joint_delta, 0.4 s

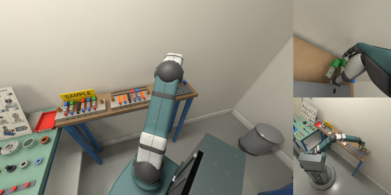R joints 71 35 79 28 -14, 285 -640 65, -13 -8 -99, 50 -86 0, 54, tips 15 0 125, 15 94 126, 6 44 74. Torso joints 544. Base. Head -53 44. Camera -10 107 600, 43 -57 -69, -80 -60 0

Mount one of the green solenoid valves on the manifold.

R500513520466499500t500500500i500500500m500500499 B500500500
